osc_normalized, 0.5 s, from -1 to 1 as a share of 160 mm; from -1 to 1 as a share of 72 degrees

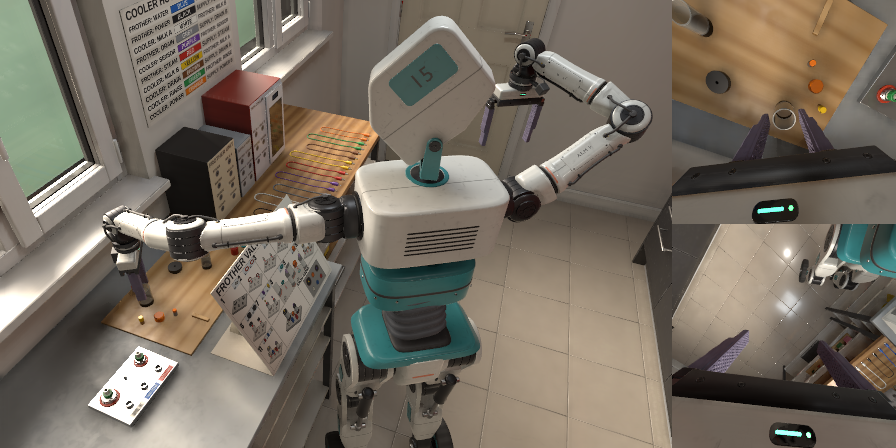R 330 -345 417, 0 0 -100, 0 100 0, 128. L 237 744 69, 0 0 -100, -100 -1 1, 54. Base. Camera -815 407 1156, 74 -16 -65, -19 -98 3

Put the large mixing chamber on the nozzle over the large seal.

[0.000, 0.000, 0.000, 0.000, 0.000, 0.000, -1.00, 0.000, -0.001, -0.177, 0.000, 0.000, 0.000, 0.16, 0.000, 0.000, 0.000]
